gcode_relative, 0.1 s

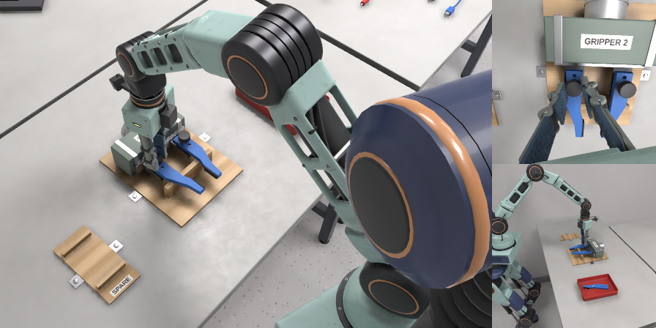R 546 155 934, 0 0 -100, 57 -82 0, 24. Base. Camera -110 398 1845, 48 -35 -81, -53 -84 5

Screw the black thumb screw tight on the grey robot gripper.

G91 G1 X0.0 Y0.0 Z0.0 A0.0 B0.0 C-0.9 S15.1
